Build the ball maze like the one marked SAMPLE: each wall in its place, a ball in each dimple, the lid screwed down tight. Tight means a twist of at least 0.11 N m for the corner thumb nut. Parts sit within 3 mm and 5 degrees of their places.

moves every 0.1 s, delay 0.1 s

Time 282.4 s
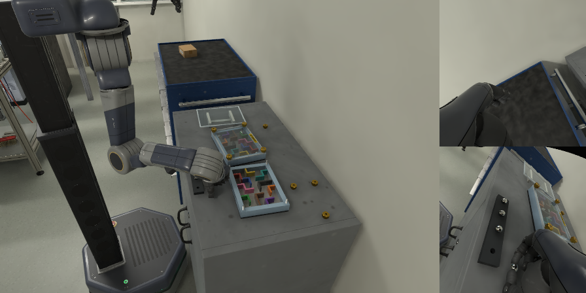C536 R494662404507600500509500600002t517534606i518559608m506543568r490540561l479539554e430634414 L441567580500600500410500456096t515512623i521394624m504394625r487393622l472396602e357559593

R499499500t501504499m500501498r500501498
R499497500
R499494500m500501498l500501499
R500490499t500504498r499501499e499499492
R501488499e497498486
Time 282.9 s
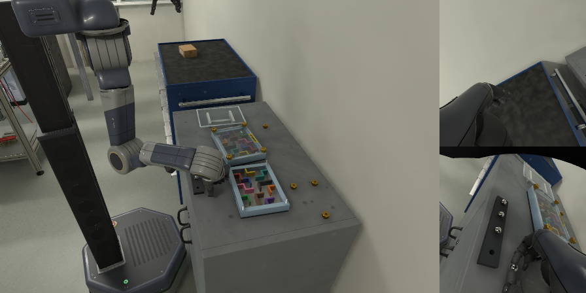C536 R494661405506600500509500600003t518534606i519558608m506545565r490541558l479540553e431634413 L441567580500600500410500456096t515512623i521394624m504394625r487393622l472396602e357559593

R501484499e497496482
R503481498e500494480
R509478496e507492476
R517478494e514490474
R526486491e519487473
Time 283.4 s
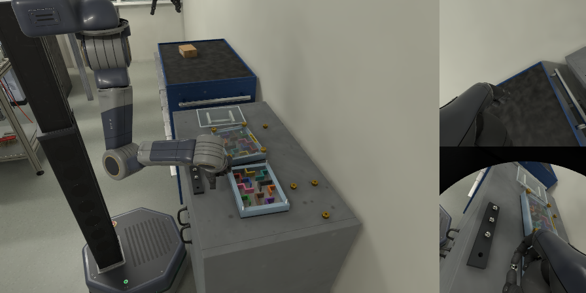C536 R497650404506600499509500600003t517534606i519558608m506545564r490542557l478541552e433630400 L441567580500600500410500456096t515512623i521394624m504394625r487393622l472396602e357559593

R532494489
R534498487
R534499487500499499500
R534499488
R535500488
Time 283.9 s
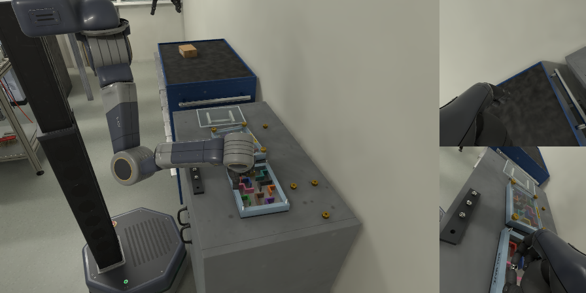C536 R513648398506600500509500600002t517534606i519558608m506545564r490542557l478541552e444623390 L442567580500600500410500456096t515512623i521394624m504394625r487393622l472396602e357559593

R535500488
R534500488
R533500489
R532501490
R528506492499499499500
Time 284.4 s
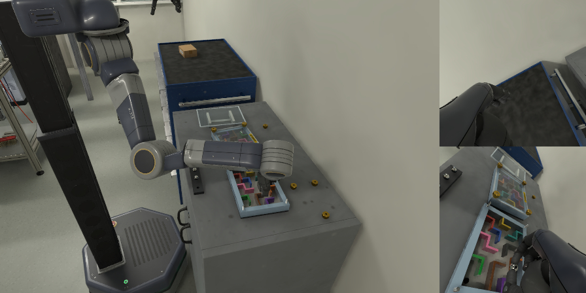C536 R533648392506600500508499600002t517534606i519558608m506545564r490542557l478541552e460611384 L442567580500600500410500456096t515512623i521394624m504394625r487393622l472396602e357559593

R521511494
R511512496500500499500
R503510498
R499505500
hold
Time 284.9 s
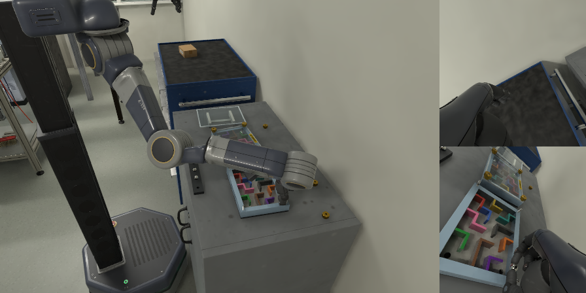C536 R543654389507600500508499600002t517534606i519558608m506545564r490542557l478541552e469605384 L442567580500600500410500456096t515512623i521394624m504394625r487393622l472396602e357559593

hold
hold
R499501500
R499503500
R499504500
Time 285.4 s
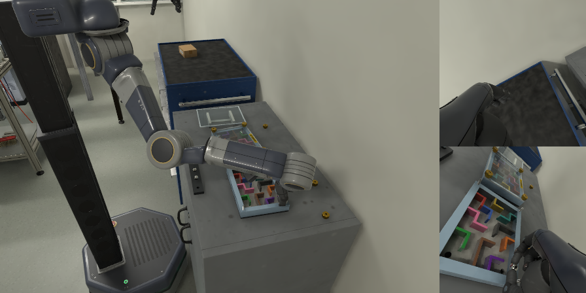C536 R543654389507600500508500600002t517534606i519558608m506545564r490542557l478541552e469605384 L442567580500600500410500456096t515512623i521394624m504394625r487393622l472396602e357559593

R499504500
hold
hold
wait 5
R498499500
hold
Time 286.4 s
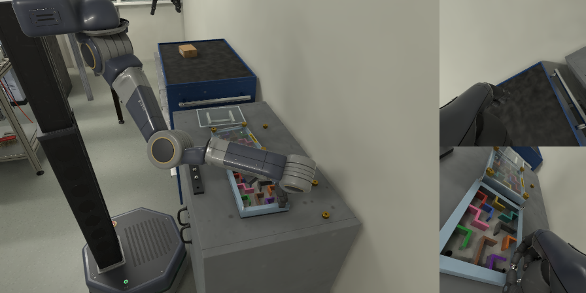C536 R543656389507600500508500600002t517534606i519558608m506545564r490542557l478541552e469606385 L441567580500600500410500456096t515512623i521394624m504394625r487393622l472396602e357559593

R498499499
hold
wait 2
Rt500502499i500498499
Rt501500500i500499500
Rt500498500i500501500
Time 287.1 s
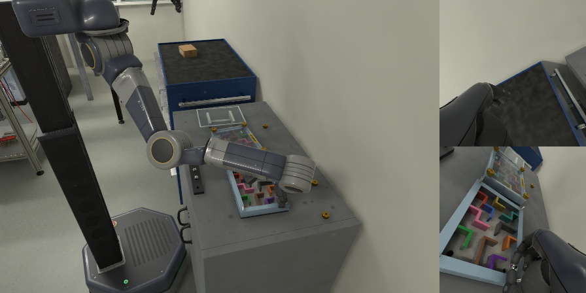C536 R543656389507600500508500600003t517534606i519558608m506545564r490542557l478541552e469606385 L441567580500600500410500456096t515512623i521394624m504394625r487393622l472396602e357559593

Rt500497500i500503500
Rt500496500i500504500
Rt500496500i500504500
Rt500498500i500503500m500499505r500500503l500499503
Ri499502500m500499507r500499504
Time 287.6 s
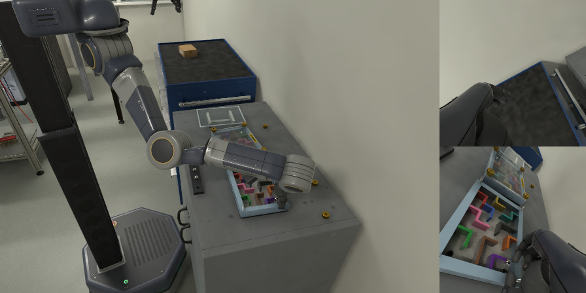C536 R543656389507600500508500600009t518529606i518563608m506545564r490542557l478541552e469606385 L441567580500600500410500456096t515512623i521394624m504394625r487393622l472396602e357559593

Rm500499507
Rm500500505r501498504l500500502
Rm500500503
Rm500500502r500499503l500500502
Rr500501503l501499504
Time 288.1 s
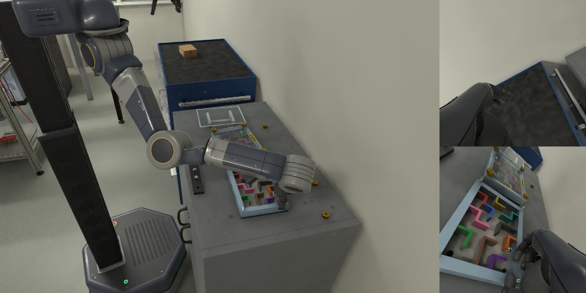C536 R543656389507600500508500600010t518529606i517565608m506543573r490539563l478540556e469606385 L441567580500600500410500456096t515512623i521394624m504394625r487393622l472396602e357559593

Rl501499503
Rr500501501
hold
hold
hold
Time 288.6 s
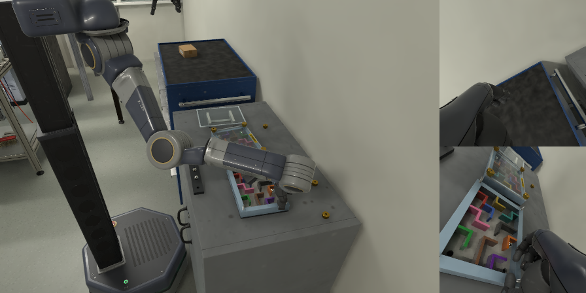C536 R543656389507600500508500600010t518529606i517565608m506543574r490540566l479539559e469606385 L441567580500600500410500456096t515512623i521394624m504394625r487393622l472396602e357559593

R499493500
R498485502501499500500
R496478510506496501500
R494476519511493502500
R494483523513492502500
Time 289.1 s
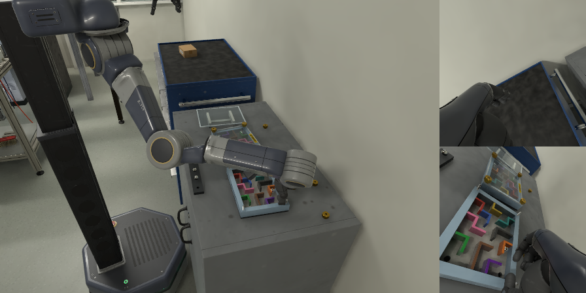C536 R542650391506600504505496600010t518529606i517565608m506543574r490540566l479539559e469605384 L441567580500600500410500456096t515512623i521394624m504394625r487393622l472396602e357559593

R494493522513492502500e507497503
R496498514508495501500e504498502
R498499504
hold
hold
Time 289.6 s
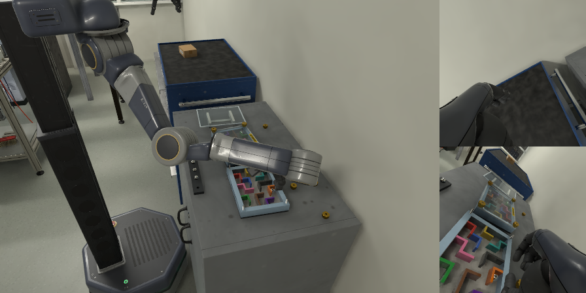C536 R540645400503598521495480598010t518529606i517565608m506543574r490540566l479539559e472604386 L442567580500600500410500456096t515512623i521394624m504394625r487393622l472396602e357559593

hold
hold
Rt503502501i500503501m500500502
Rt525514502i498520508m499500514r500499505l500500501
Rt542532495i498547507m497528545r498509535l500499513
Rt543548482i507562495m497581544r494551554l493521540
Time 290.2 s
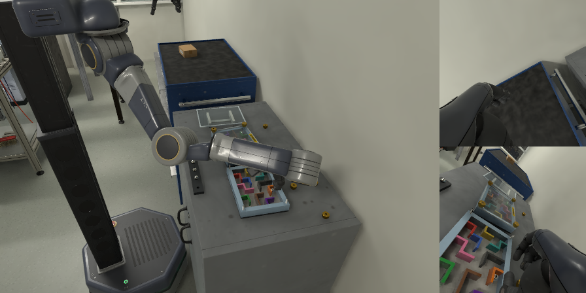C536 R540646400503598521495479598009t533536609i516578614m506542584r490539570l479539560e472604386 L442567580500600500410500456096t515512623i521394624m504394625r487393622l472396602e357559593

Rt521555470i509550486m499601514r493595531l481564537
Rt498546471i508527485m501576486r495588499l480580511
Rt488528480i505510492l487560486
Rt493509492i501500501m500506495l498519489
Rt497494505i495478517m499479512r500494504l500504496
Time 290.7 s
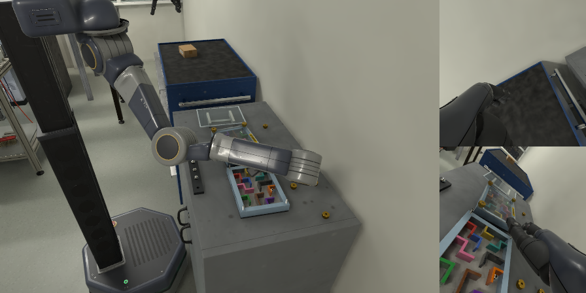C536 R540646400503598521495479598027t562601575i525638602m504647609r483636606l459615593e472604386 L441567580500600500410500456096t515512623i521394624m504394625r487393622l472396602e357559593

Rt495478513i491445527m499432514r502455517l503480512
Rt484465514i493423519m501405481r505414496l511441508
Rt471457504i497437506m503425454r506417459l516424480
Rt471463495i500466498m502466455r505452451l513446459
Rt479476493i501489498m501493479l508480466
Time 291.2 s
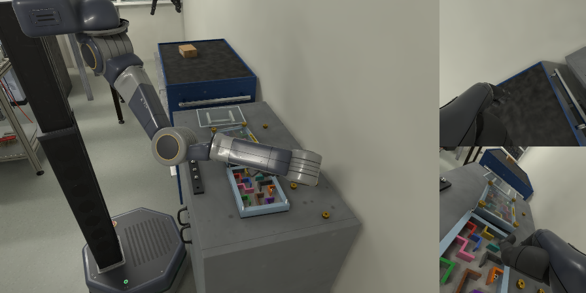C536 R540646400503598521495479598000t537562587i516558627m505546587r489544587l472545587e472604386 L441567580500600500410500456096t515512623i521394624m504394625r487393622l472396602e357559593

Rt490490496i500498499m500499494l503498487
Ri500498499m500500498r500500494l501500495
R499502500t498498499i500495499l501501496
R499507499i500498500
R499510498i500499500
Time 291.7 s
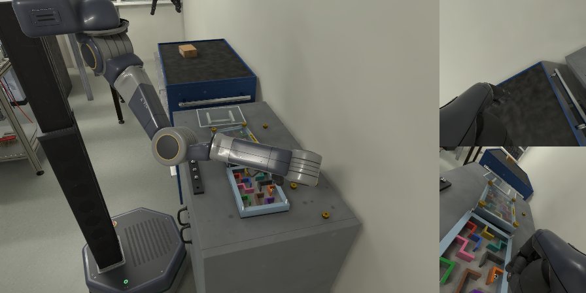C536 R540646400503598521495479598000t522545581i517549625m506543575r490540567l478538561e472604386 L441567580500600500410500456096t515512623i521394624m504394625r487393622l472396602e357559593

R499510497i500499500
R499507498
hold
hold
R499499500
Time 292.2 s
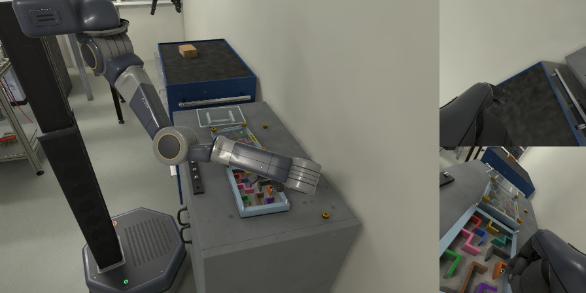C536 R540650399503598521495479598000t521544580i517547624m506543575r490540566l478539560e473604386 L441567580500600500410500456096t515512623i521394624m504394625r487393622l472396602e357559593

hold
R499500501
R499502502
R500503503
R500503503
R499502503
hold
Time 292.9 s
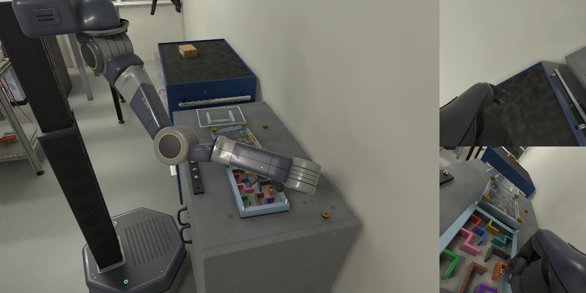C536 R540652400503598521495480598000t521544580i517547624m506543575r490540566l478539560e473604387 L441567580500600500410500456096t515512623i521394624m504394625r487393622l472396602e357559593

hold
hold
R499500500
R499501500
R498502500
R498502499
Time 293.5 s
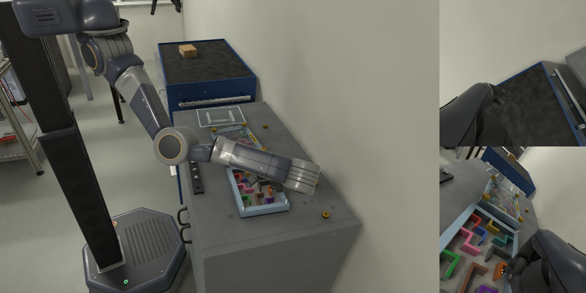C536 R540653401503598521495479598000t521544580i517547624m506543575r490540566l478539560e473604387 L441567580500600500410500456096t515512623i521394624m504394625r487393622l472396602e357559593

R499501496
R500500493
R500499492
R500500492i500502501
hold
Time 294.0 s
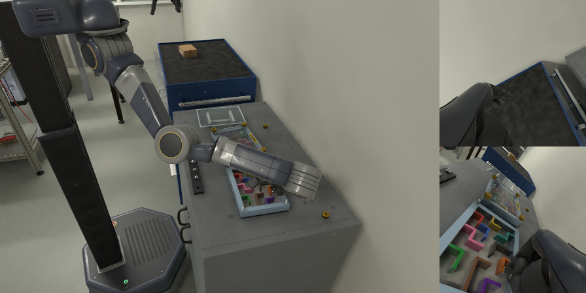C536 R540653398503598521495479598000t521544580i517547624m506543575r490540566l478539560e474603387 L441567580500600500410500456096t515512623i521394624m504394625r487393622l472396602e357559593

R500500499
hold
hold
Ri499501500
hold
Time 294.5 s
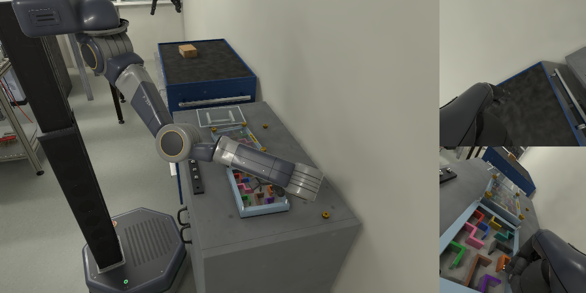C536 R541653397503598521495479598000t521544580i517548624m506543575r490540566l478539560e475602386 L441567580500600500410500456096t515512623i521394624m504394625r487393622l472396602e357559593

Ri499500500
hold
hold
Ri500501500
hold
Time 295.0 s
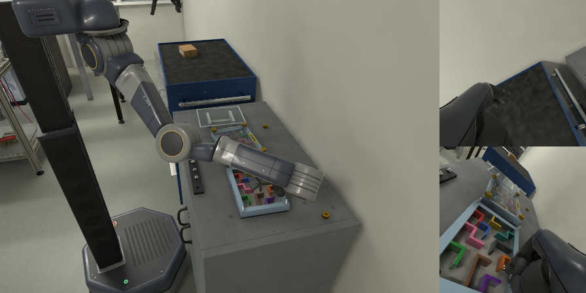C536 R541653397503598521495479598000t521544580i517547624m506543575r490540566l478539560e474602386 L441567580500600500410500456096t515512623i521394624m504394625r487393622l472396602e357559593

hold
Ri499501501
R499499500i499502501
R499497500i499500500
R499495501500503501500i500501500
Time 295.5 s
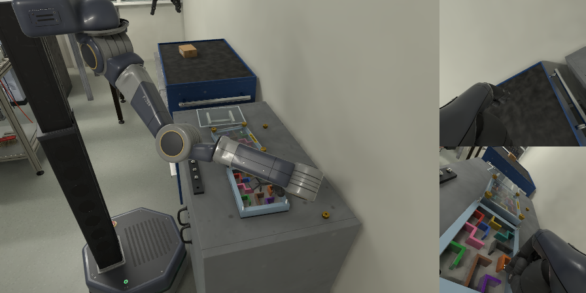C536 R541653397503598521495480598000t521544580i517548625m506543575r490540566l478539560e474602386 L441567580500600500410500456096t515512623i521394624m504394625r487393622l472396602e357559593

R498496504500509502500i500499500
R498499506501514503500
R498499507501515503500
R498499506500512502500
R498499504500506501500
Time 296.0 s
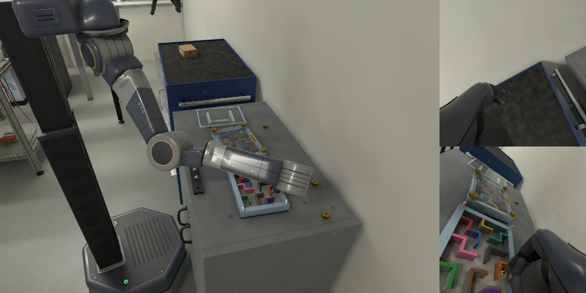C536 R540652400502598521515479597000t521544580i517548624m506543575r490540566l478539560e468608387 L441567580500600500410500456096t515512623i521394624m504394625r487393622l472396602e357559593

R499499501
hold
hold
hold
R498501500
R498503499
